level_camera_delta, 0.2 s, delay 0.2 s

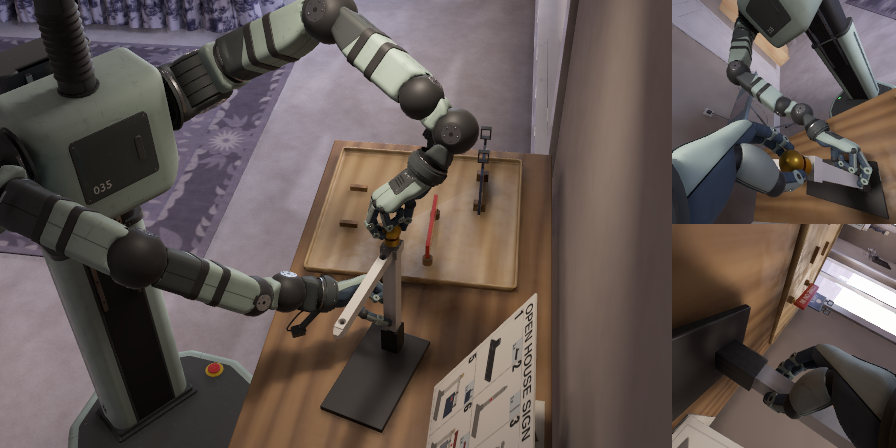R 42 1083 1015, 81 42 -41, 45 0 89, 19, tips 13 23 104, 20 54 106, 5 54 105, -9 36 47. L 45 872 1010, -1 100 0, 96 1 29, 25, tips 14 -20 104, 20 -57 105, 5 -58 105, -8 -34 49. Base. Camera 1918, -3 65 76, 100 5 0

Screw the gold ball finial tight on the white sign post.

R500500500500500500485t502516495i499491497m500491496r500500500 L499499499500490499503t500501500i500499500m500499500r500500501 B500500500
